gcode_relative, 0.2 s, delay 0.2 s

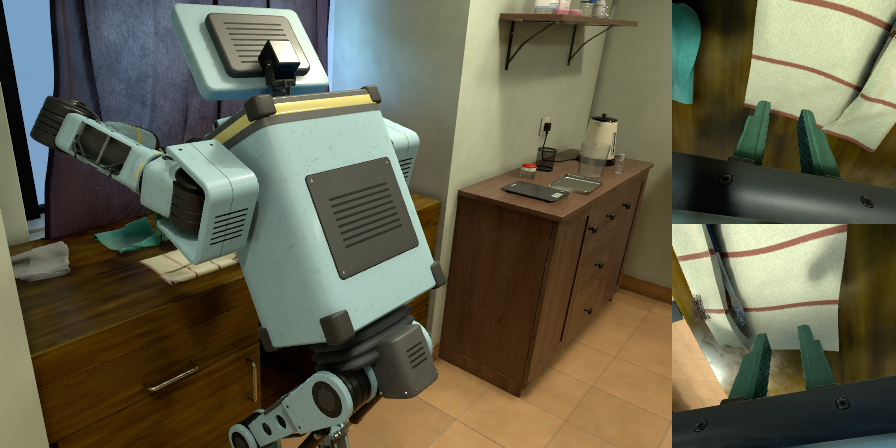R 516 -70 846, -32 0 -95, 95 1 -32, 26. L 505 98 852, 14 0 -99, -99 0 -14, 26. Base. Camera -731 745 1399, 63 -69 -36, -73 -69 4

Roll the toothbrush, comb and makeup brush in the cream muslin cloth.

T1 G91 G1 X11.5 Y-5.0 Z0.1 A-0.2 B-7.4 C0.0 S26.1
T2 G91 G1 X14.8 Y4.4 Z-2.3 A0.1 B2.9 C0.0 S26.2
